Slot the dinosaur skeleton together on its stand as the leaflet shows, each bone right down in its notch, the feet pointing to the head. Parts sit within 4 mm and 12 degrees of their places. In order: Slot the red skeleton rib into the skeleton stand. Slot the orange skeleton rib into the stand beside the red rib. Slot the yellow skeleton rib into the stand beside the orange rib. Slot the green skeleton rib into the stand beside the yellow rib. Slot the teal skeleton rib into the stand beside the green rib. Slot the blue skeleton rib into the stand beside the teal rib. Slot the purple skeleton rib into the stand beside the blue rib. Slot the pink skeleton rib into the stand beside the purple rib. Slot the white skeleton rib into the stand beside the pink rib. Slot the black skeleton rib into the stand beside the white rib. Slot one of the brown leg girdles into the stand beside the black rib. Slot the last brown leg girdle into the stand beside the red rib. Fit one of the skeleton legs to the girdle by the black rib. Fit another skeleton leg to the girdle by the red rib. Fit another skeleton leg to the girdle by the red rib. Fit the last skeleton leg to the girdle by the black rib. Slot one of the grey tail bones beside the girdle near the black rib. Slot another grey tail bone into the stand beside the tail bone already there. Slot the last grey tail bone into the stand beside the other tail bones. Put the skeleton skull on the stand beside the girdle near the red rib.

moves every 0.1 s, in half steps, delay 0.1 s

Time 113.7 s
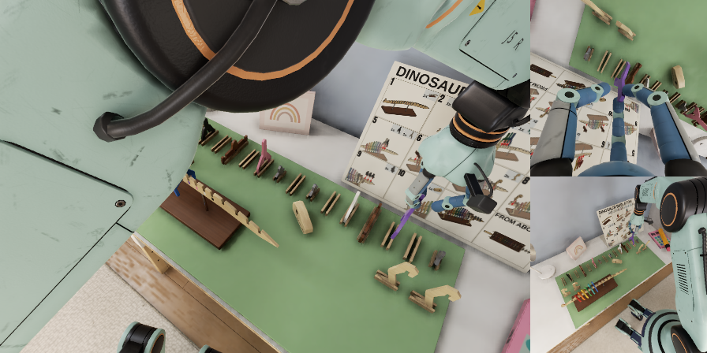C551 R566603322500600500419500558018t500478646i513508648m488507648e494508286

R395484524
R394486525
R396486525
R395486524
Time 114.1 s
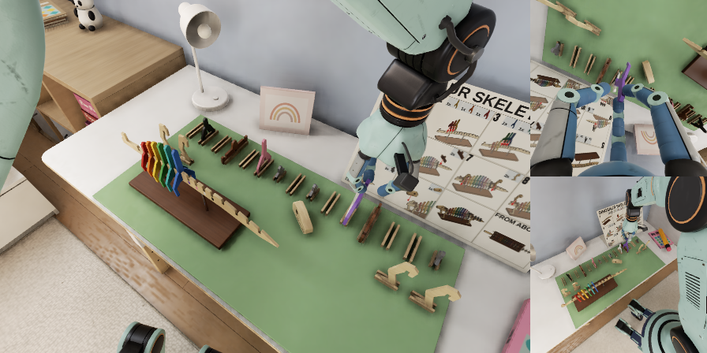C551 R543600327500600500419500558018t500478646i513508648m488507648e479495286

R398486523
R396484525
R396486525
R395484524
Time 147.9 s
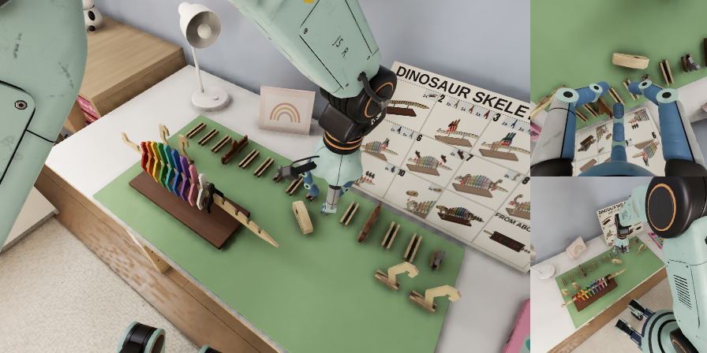C551 R534621334500600500515500599033t500475647i521513647m478512647e481502294

R580524500501540498500
R580524500501540498500
R573526500500538500500
R558526499500532500500
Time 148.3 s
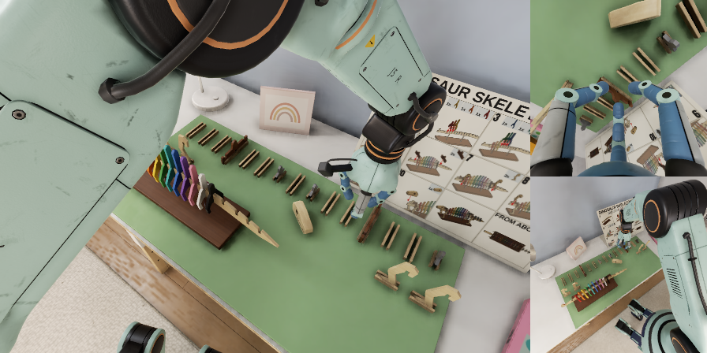C551 R549626334500600500541500591033t500475647i521513647m478512647e492514295

R536524499501520498500
R514520498501508498500
R503512500
hold
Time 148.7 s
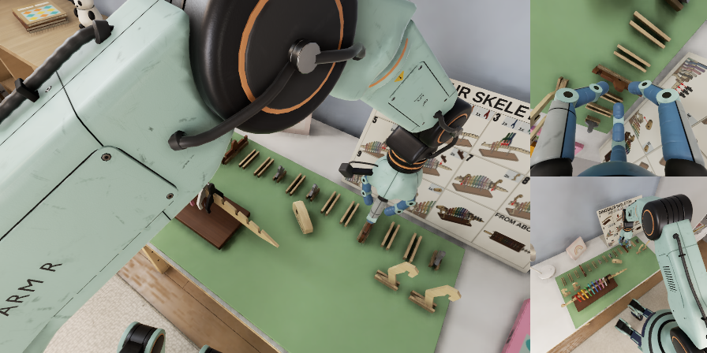C551 R560632333499600500558500581033t500475647i521513647m478512647e498522295

hold
hold
hold
R500512500t500502499i497498499m503498499
R500524500t500506498i493496497m507496497
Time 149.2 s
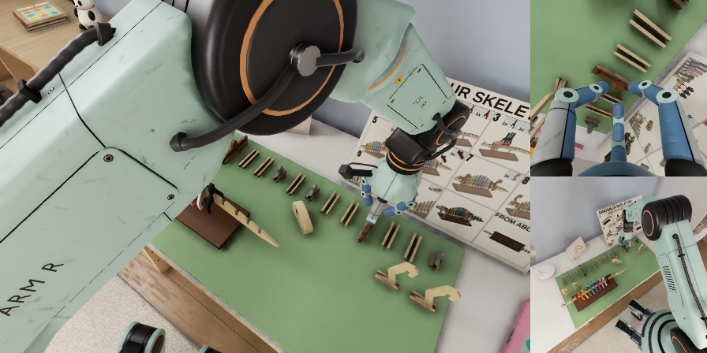C551 R560632334500600500558500581033t500475647i521513647m479512647e498522295

R502526501t500502499i498499499m502499499
R502522501t500503499i496497498m505498498
R500512500t500499501i501500501m499501501
Rt500502499i497498499m503498499
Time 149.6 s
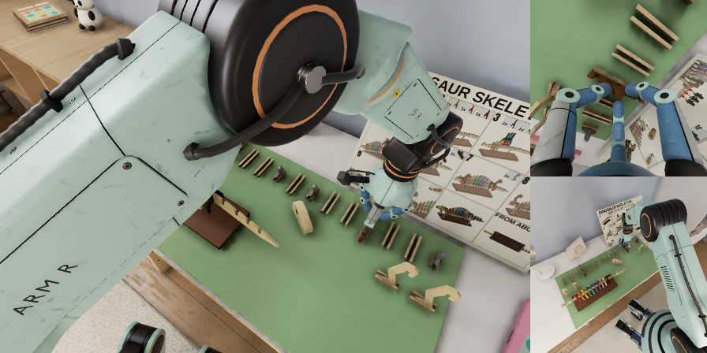C551 R561638334500600500558500581023t500479645i516510645m484510645e499525296

Rt500505498i493496497m507496497
Rt500500501i501500501m500500501
Ri497498500m503498500
Ri497499500m503498500
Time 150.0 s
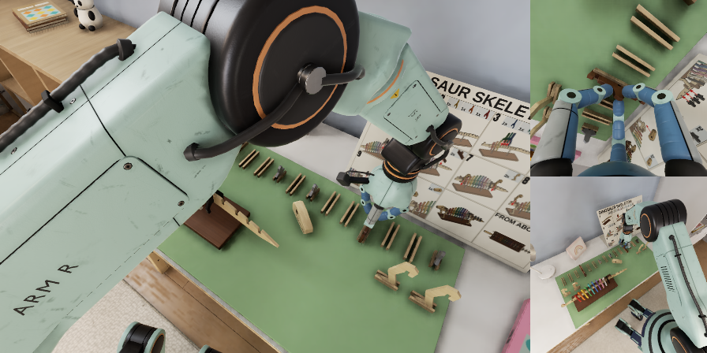C551 R561638334500600500558500581018t500481646i514508645m486508645e500526296

Ri497499500m503498500
Ri497499500m503499500
Ri498498500m503498500
Ri497498500m503498499
Rm503498499
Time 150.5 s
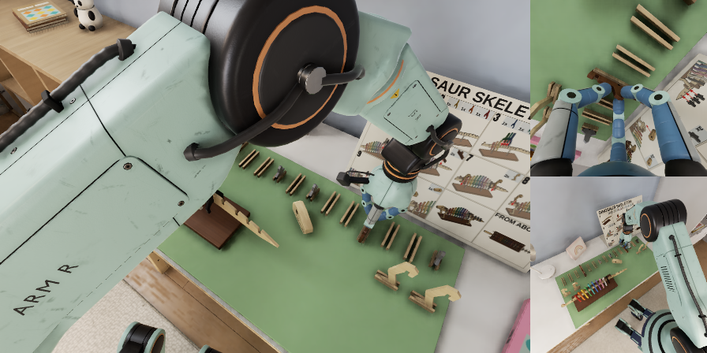C551 R561638334500600500558500581013t500479647i510506645m490505645e500526296

Ri497499500m504498499
Ri496499499
Rm504499499
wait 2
R501490498
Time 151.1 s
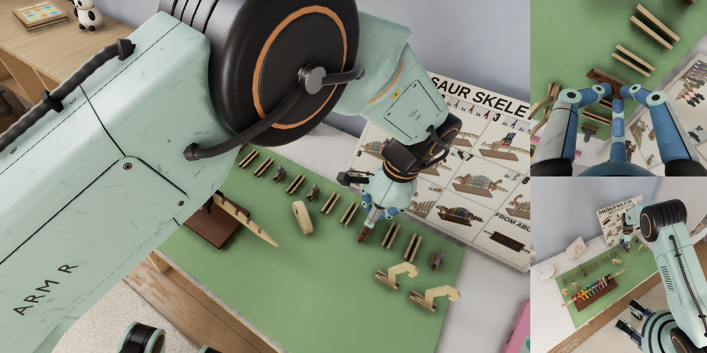C551 R561638334500600500558500582012t500479647i510505646m491504645e500526296

R500476500
R491456498
R477442498
R444444498
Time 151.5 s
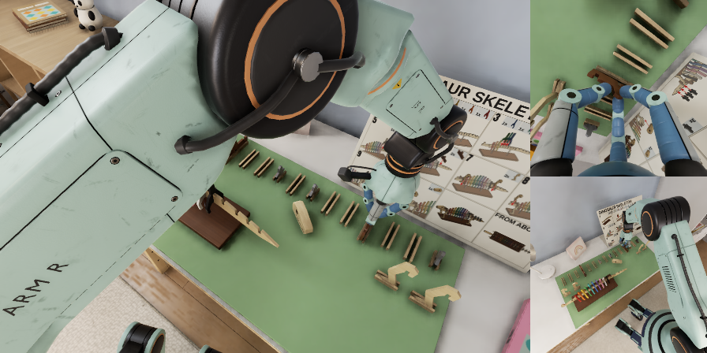C551 R560632334500600500558500582012t500479647i510505646m491504645e498522295

R413454500
R400466500
R398472499
R398474499
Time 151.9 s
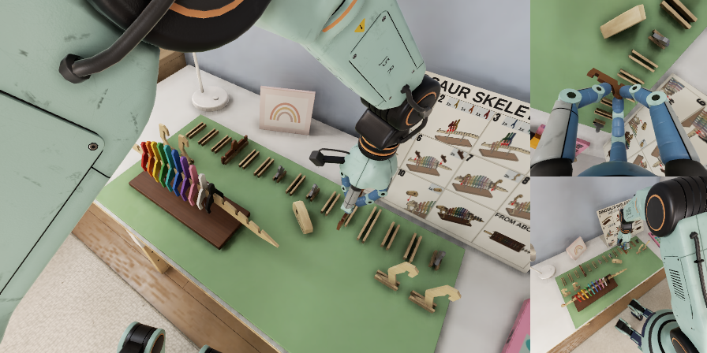C551 R546623333500600501558499582012t500479647i510505646m491504645e486506294

R396472499
R394474501
R393476500
R393476500
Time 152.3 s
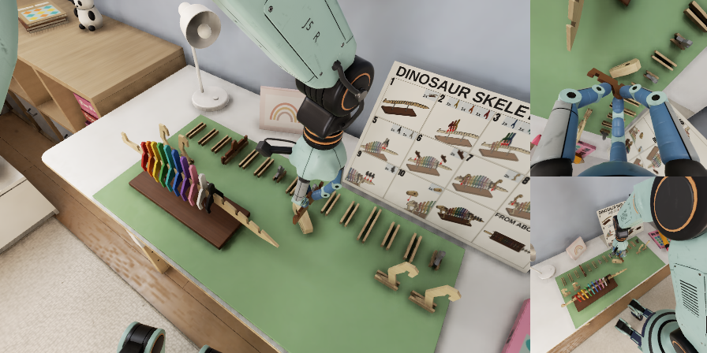C551 R520616333501600501558499581012t500479647i510505646m491504645e472494291

R392474497
R392474497
R398476496
R408480499
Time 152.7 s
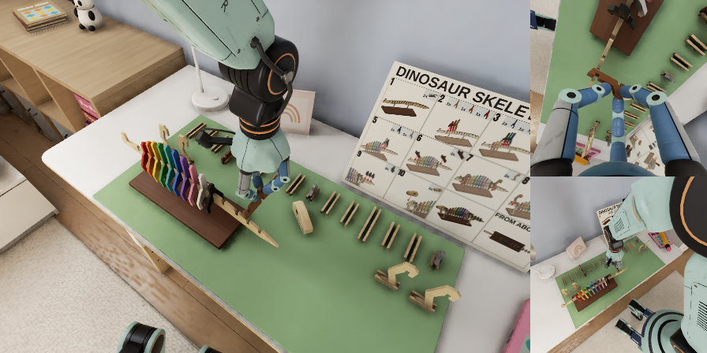C551 R497611333501600500558499581012t500479647i510505646m491504645e458485286

R426488499
R457500500
R482510501
R496510502
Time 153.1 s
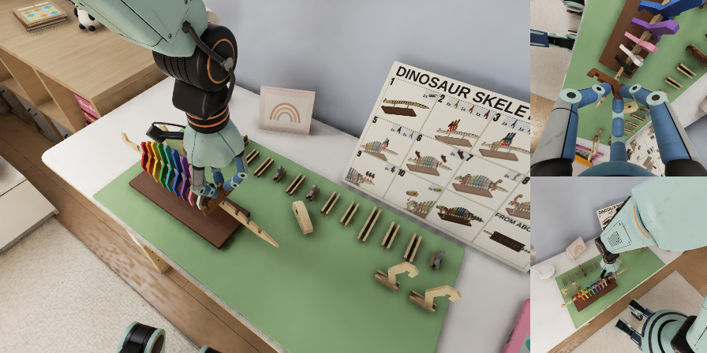C551 R481608332501600500558499582012t500479647i510505646m491504645e451481282

R500504500500500503500
R500500500
hold
hold
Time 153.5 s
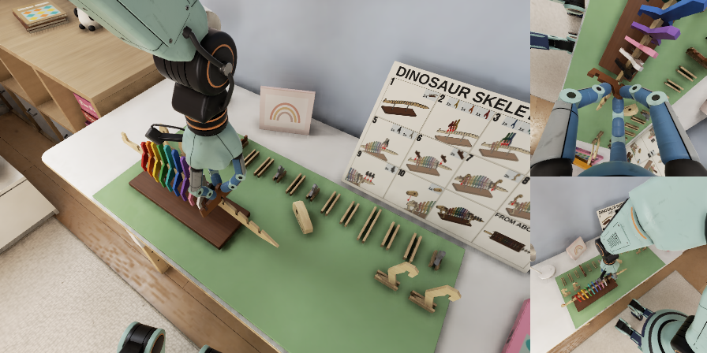C551 R480609332499600500558500581012t500479647i510505646m491504645e451481283

R503500500499500502500
R506502499498498503500
R506502502499496504500
hold
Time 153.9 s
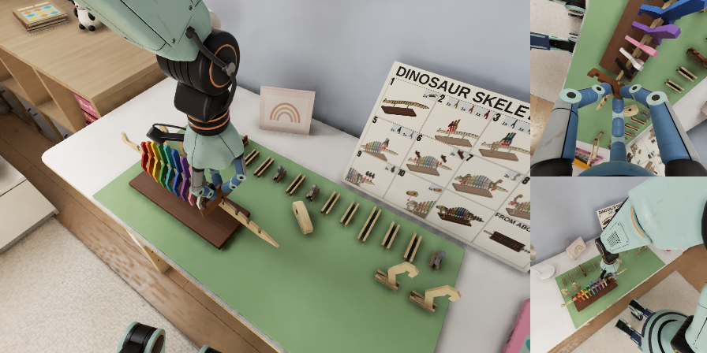C551 R481610332498600499557502582012t500479647i510505646m491504645e452482284

R503508500
R501518498
R502522501
R502522501
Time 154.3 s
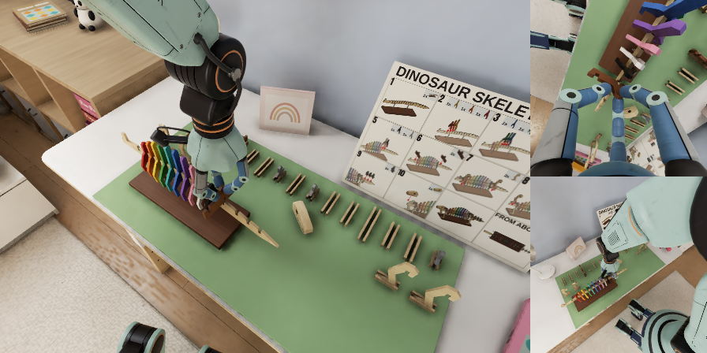C551 R481612332497600500557502582012t500479647i510505646m491504645e453483285

R500520500
R500516500
R500512500
R500508500
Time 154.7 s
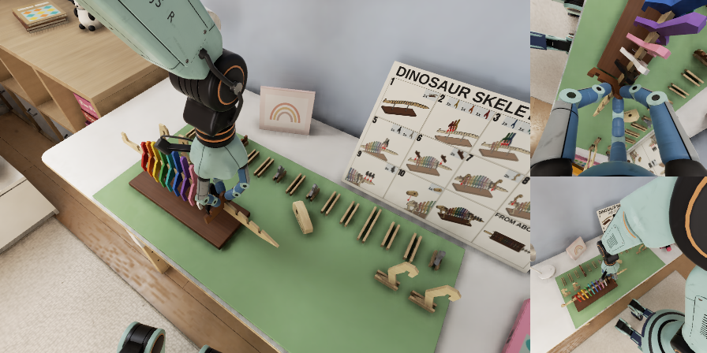C551 R481616332497600500557502582012t500479647i510505646m491504645e455485288

hold
hold
hold
Ri498500499m502500499
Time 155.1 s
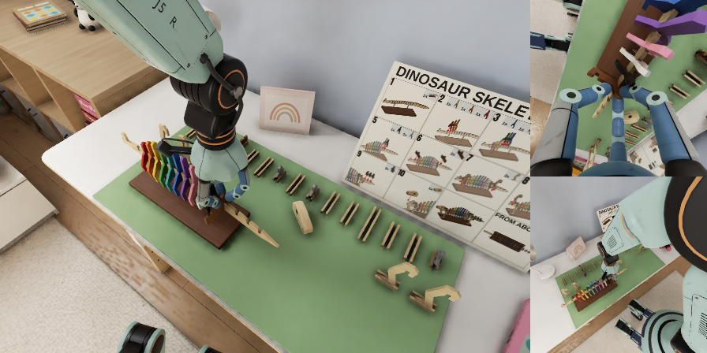C551 R481617332497600500556502582012t500479647i510505646m491504645e455485288

Ri499500500m501500500
Rt500498500i502501500m498501500
Rt500495500i504502500m496502500
Rt500496500i504503500m496503500
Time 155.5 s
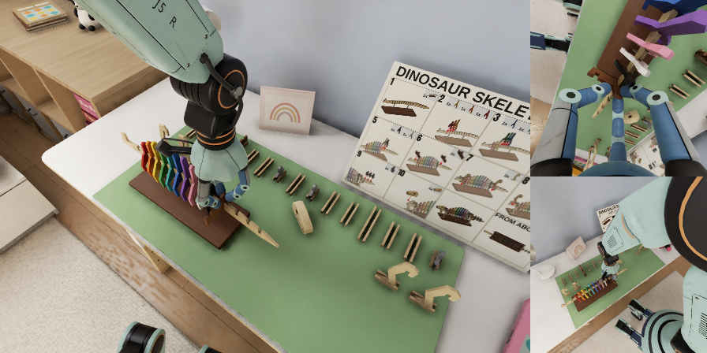C551 R481617332497600500556502582014t500478647i511506646m490505646e455485288

Rt500501500i506504500m493504500
Rt500502500i506504501m494504501
Rt500502500m495504501
R500490500
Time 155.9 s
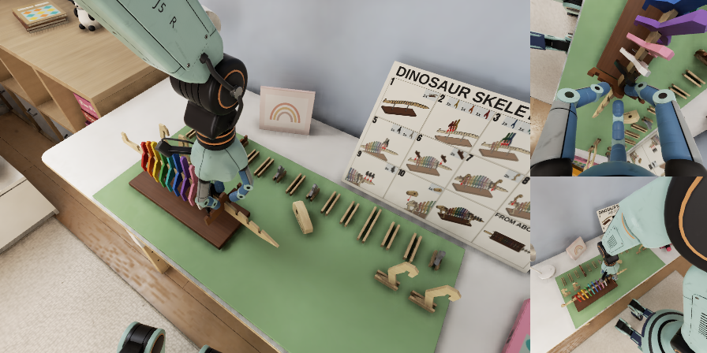C551 R481617332497600500556502582024t500477647i516509646m484509646e455485288

R499470502
R499452512i501501500
R499442532
R497460560498500499500m499500500
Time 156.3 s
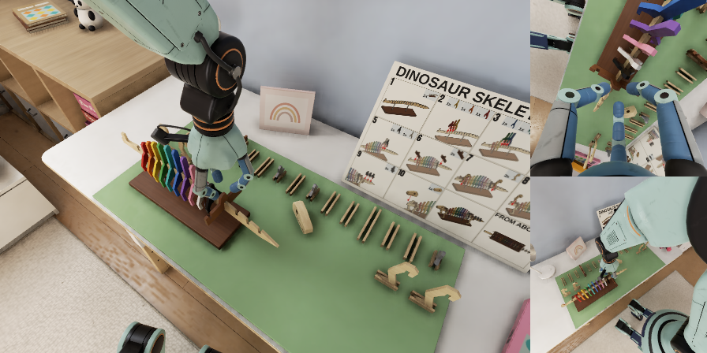C551 R481611333497600500556502583028t500477647i519511647m481511646e453483285

R496500589
R495534604501502498500
R497546608
R499546604501502498500
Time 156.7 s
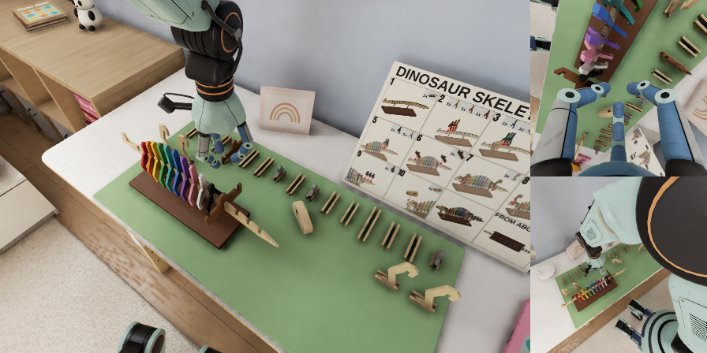C551 R481610354498600499557502582029t500477647i519511647m481511646e454488294

R500548603
R502550604
R502548601504500498500
R503548590
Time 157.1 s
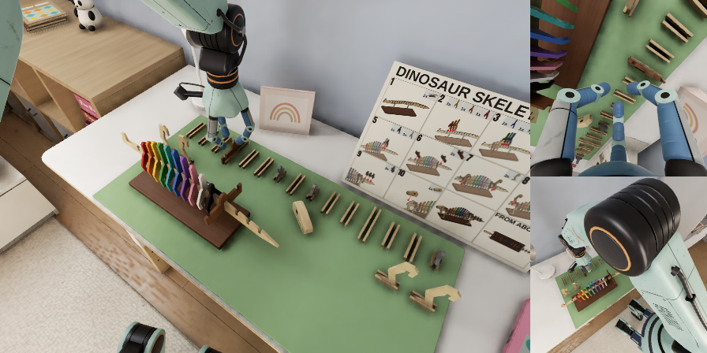C551 R481621377499600499558502582029t500477647i519511647m480511646e457504310

R502552574502500497500
R503548550
R502538524
R501522506
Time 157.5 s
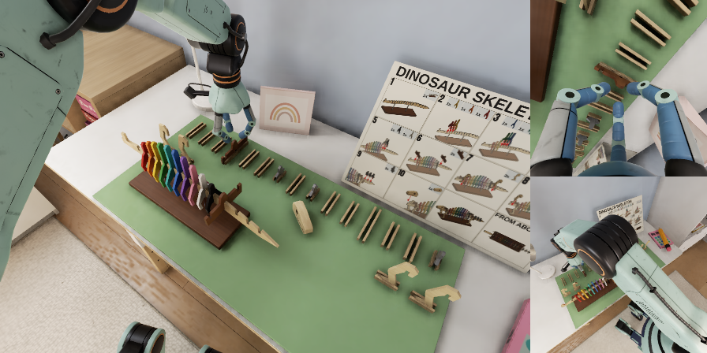C551 R481631390500600499558501582029t500477647i519511647m480511646e458519321

R500508500
hold
hold
R500500500
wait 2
R500512500500502500500t500502499i497499499m502499499
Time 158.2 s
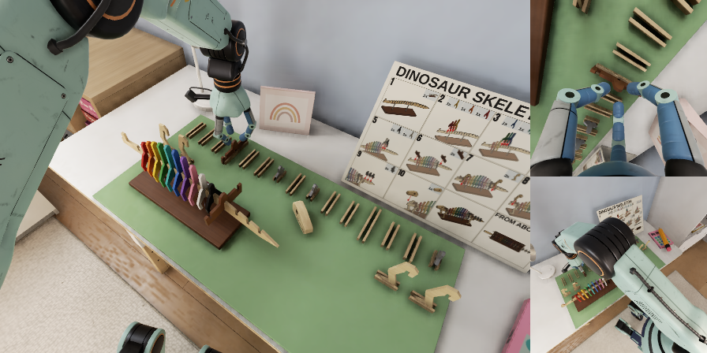C551 R481632391500600500558500582029t500477647i519511647m480511646e458521322

R498522499t500506498i493496497m507496497
R498524499t500501500i498499500m502499500
R498520499t500503499i496497499m504498499
R498512499t500498501i503501501m497502501
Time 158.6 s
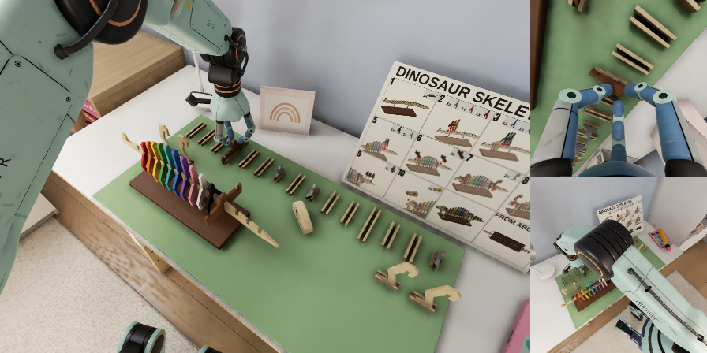C551 R481636391500600500558500581020t500481645i515509645m484509645e459523323

Rt500502499i498499499m502499499
Rt500499501i502501501m498501501
hold
Rt500498501i497499500m503499500
Ri497498500m503499500
hold
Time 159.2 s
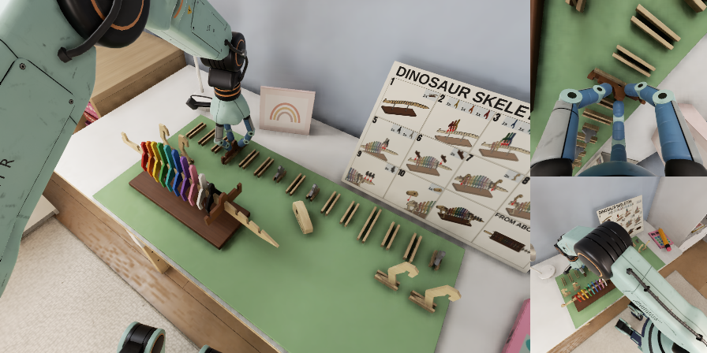C551 R481638390500600500558500581022t500480646i516509646m484509646e459524323

Ri497498499m503498500
Ri496498499m503498500
Ri496498499m503498499
Ri496498499m504497499
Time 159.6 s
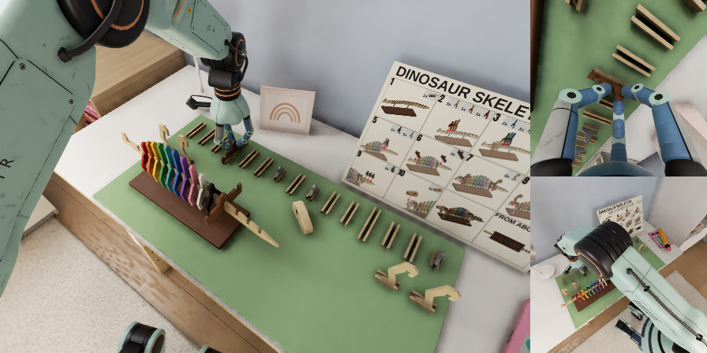C551 R481638390500600500558500581015t500479647i511506645m488507646e459524323

Ri496498499m504497499
Ri496498499m504498499
Ri495498498m505498498
hold
hold
